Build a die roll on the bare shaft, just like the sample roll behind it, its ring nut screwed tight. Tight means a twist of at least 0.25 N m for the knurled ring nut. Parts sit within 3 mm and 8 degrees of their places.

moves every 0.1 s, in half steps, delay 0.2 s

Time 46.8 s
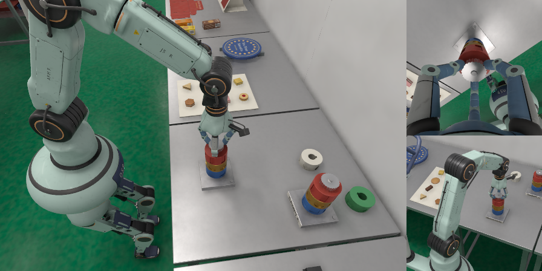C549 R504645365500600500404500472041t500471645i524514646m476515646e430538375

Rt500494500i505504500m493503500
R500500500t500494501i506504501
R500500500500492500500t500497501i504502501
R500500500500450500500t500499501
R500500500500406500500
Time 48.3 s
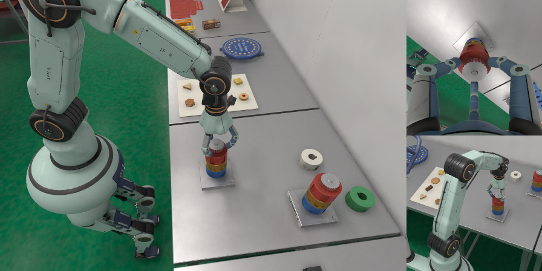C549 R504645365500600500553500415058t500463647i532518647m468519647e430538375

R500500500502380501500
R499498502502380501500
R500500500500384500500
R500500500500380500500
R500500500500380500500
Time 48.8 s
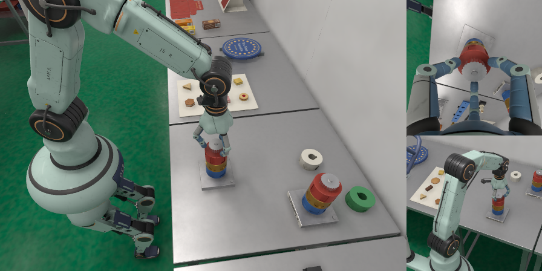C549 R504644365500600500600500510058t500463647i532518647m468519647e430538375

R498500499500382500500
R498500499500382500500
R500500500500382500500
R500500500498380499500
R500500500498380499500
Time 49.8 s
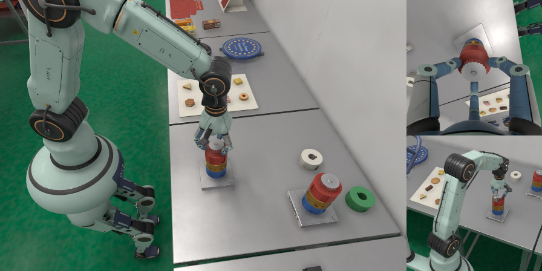C549 R504645364500600500429500571053t500466647i530517647m470517647e430538375

R500500500500490500500t500505500i497498500m500500499
R500500500500550500500t500512496i485491494m516491493
R500500500500596500500t500523490i472484484m530483483
R500500500500618500500t500527486i466481478m534479478
R500500500500618500500t500524488i469483481m531481481
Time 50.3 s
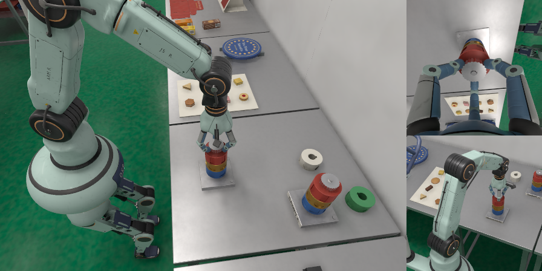C549 R504645365500600500421500561042t500471647i524514647m475515646e430538375

R500498500500618500500t500522490i471484483m529482483
R500498500500618500500
R500498500500618500500
R499498502500618500500
R500498500500618500500
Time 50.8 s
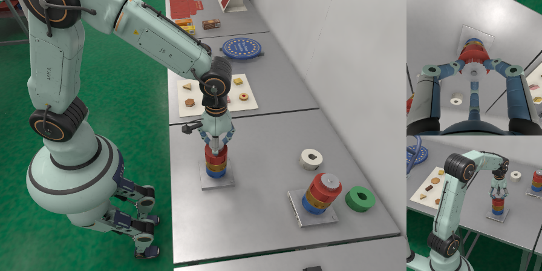C549 R504645365500600500520500598040t500472646i524514646m476515646e430538375

R500498500500618500500
R500498500500618500500
R497498500500620500500
R497498500500620500500
R498496499500618500500
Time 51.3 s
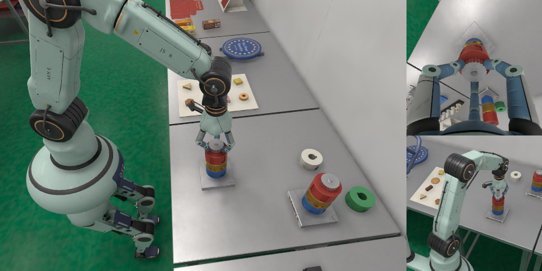C549 R504645365500600500597500525040t500472646i524514646m476515646e430538375

R498496499502620501500
R498498499500618500500i470485483m528481483
R498498499500620500500
R498498499500620500500
R498498499500620500500
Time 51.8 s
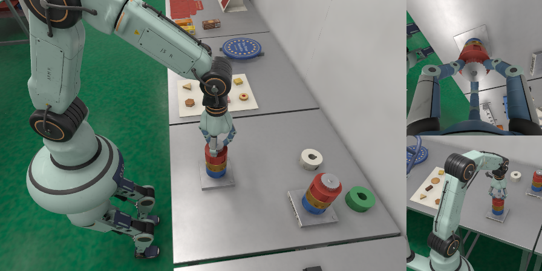C549 R504645365500600500566500425040t500472646i524514646m476515646e430538375

R498498499500618500500
R497498500500618500500
R497498500500618500500
R497498500500620500500
R497498500500620500500t500517493i477488488m523486488
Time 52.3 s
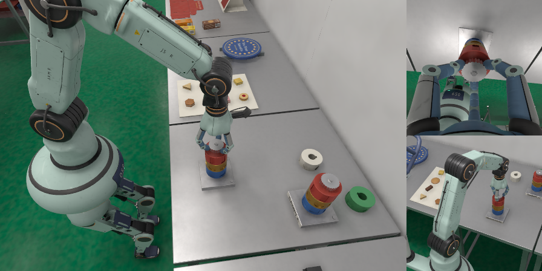C549 R504645365500600500461500408040t500472646i524514646m476514646e430538375

R499498502500618500500t500506498i492496497m508495497
R499498502500608500500t500499500i501501500m499500500
R499498502500570500500t500497500i502502500m497501500
Rt500496500i503503500m496502500
Rt500493500i507505500m493504500
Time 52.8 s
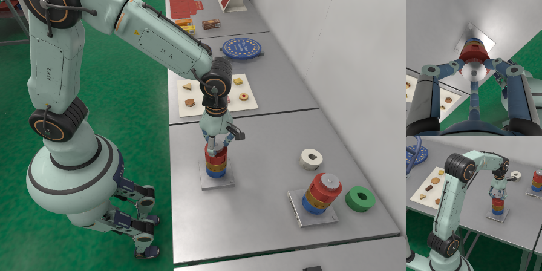C549 R504645365500600500401500488044t500470646i526514647m475515646e430538375

Rm494503500
R500500500500494500500t500497500i504502500m496502500
R500500500500456500500
R500500500500410500500
R500500500500386500500
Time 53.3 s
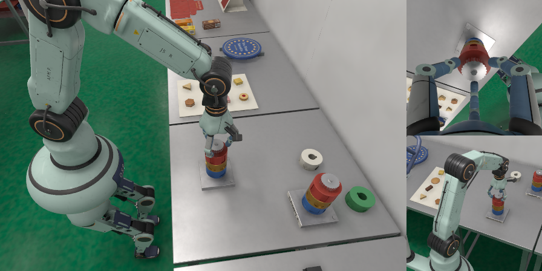C549 R504645365500600500401500486059t500463646i532519647m468519646e430538375

R500500500500380500500
R501500498500380500500
R501500498501382498500
R500500500501382498500
R500500500500382500500
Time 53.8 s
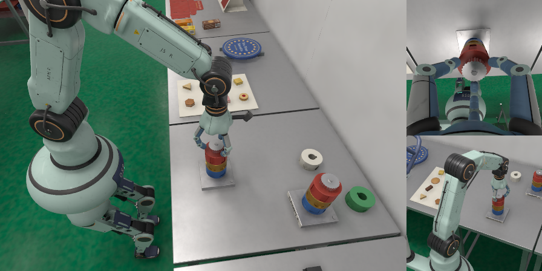C549 R504645365500600500464500407059t500463646i533519647m468519646e430538375

R500500500500382500500
R501500498500380500500
R501498498500378500500
R500498500500380500500
R499500502500384500500
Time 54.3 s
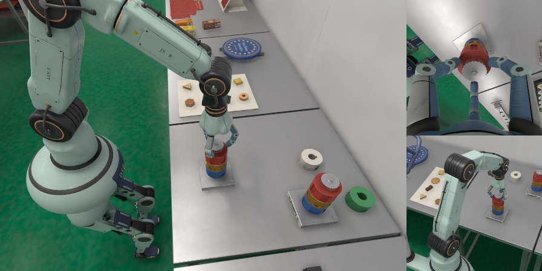C549 R504645365500600500569500427059t500463646i533519647m468519646e430538375

R499500502500380500500
R500500500500380500500
R500500500500380500500
R500500500500382500500
R498500499500380500500
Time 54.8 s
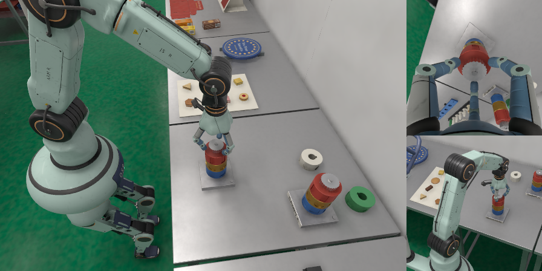C549 R504645365500600500595500530059t500463646i533519647m468519646e430538375

R498500499498382499500
R500500500498382499500
R502500501500380500500
R500502500500382500500
R500502500500380500500
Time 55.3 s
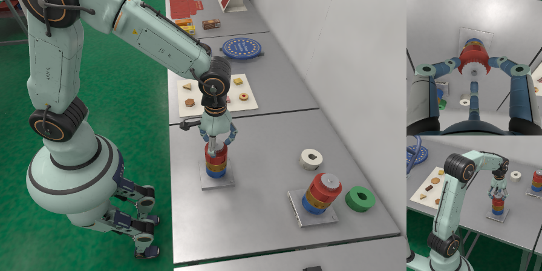C549 R504645365500600500514500599059t500463646i533519647m468519646e430537375

R500500500500380500500t500504500i496497500m504498500
R500500500498380499500i497498500m503498500
R500500500498388499500t500512497i484491495m515491495
R500500500500428500500t500504500i496498500m504498500
R502500501500484500500t500500501i497498501m503498501
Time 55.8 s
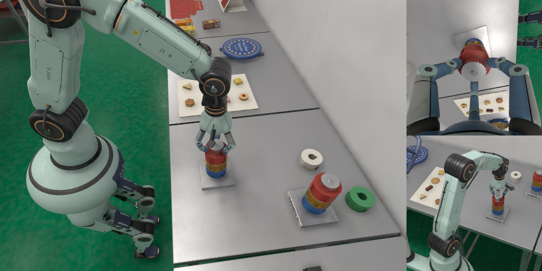C549 R504645365500600500417500556052t500466646i530517647m470517646e430538375

R502500501500546500500t500508498i490494497m511495497
R500502500500594500500t500521491i474485486m526485486
R500502500500614500500t500532484i462479473m537478474
R500500500500618500500t500530485i463480475m535479475
R500498500500618500500
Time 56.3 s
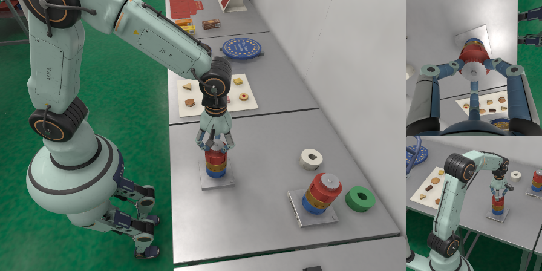C549 R504645365500600500434500575041t500471645i525513646m476515645e430538375

R500498500500618500500
R500498500500620500500i465480476
R500496500500618500500
R498496499500618500500
R498498499501618498500
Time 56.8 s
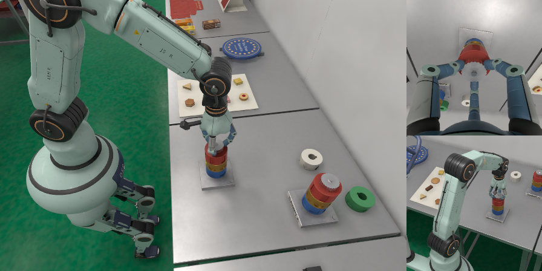C549 R504645365500600500539500592040t500472645i524514645m476514645e430538375

R498498499501618498500
R500498497500622500500
R498498499500618500500
R498498499500620500500
R498498499500620500500
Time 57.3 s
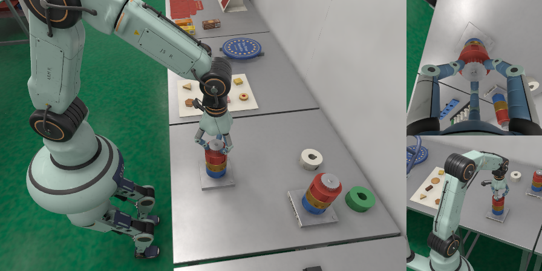C549 R504645365500600500600500506040t500472645i524514645m476515645e430538375

R498496499500618500500
R497496497500620500500
R496496499501620498500
R497496500500618500500
R498498499500618500500
